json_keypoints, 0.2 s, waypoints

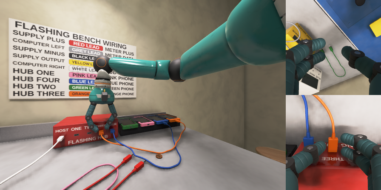R 533 -210 68, 2 3 -100, 25 97 3, 22, tips 0 -20 146, 12 19 147, -12 19 146. L 336 436 235, 19 9 -98, -44 90 0, 24, tips 0 21 146, 12 -20 147, -12 -20 147. Base. Head -45 0. Camera 163 -64 188, 71 -71 0, -71 -71 0
{"right": {"points": [531.0, -213.2, 187.9, 528.3, -230.2, 67.3, 538.6, -189.9, 68.6], "thumb": [0.0, -19.9, 145.9], "index": [11.5, 18.8, 146.8], "middle": [-11.5, 18.8, 146.5]}, "left": {"points": [313.1, 424.5, 351.9, 326.0, 455.1, 234.6, 345.4, 416.0, 234.6], "thumb": [0.0, 21.0, 145.6], "index": [11.5, -19.7, 147.0], "middle": [-11.5, -19.7, 146.9]}, "base": [0.0, 0.0, 0.000], "head": [-0.786, 0.000]}

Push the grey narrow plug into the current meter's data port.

{"right": {"points": [525.6, -210.7, 211.8, 522.4, -227.6, 91.2, 533.3, -187.4, 92.5], "index": [11.5, 19.4, 147.0], "middle": [-11.5, 19.7, 146.5]}, "left": {"points": [313.7, 424.7, 352.0, 325.9, 455.1, 234.5, 345.5, 416.1, 234.6], "thumb": [0.0, 20.3, 145.5], "index": [11.5, -19.5, 145.9], "middle": [-11.5, -19.6, 147.0]}, "base": [-0.4, 0.2, 0.000], "head": [-0.780, 0.000]}
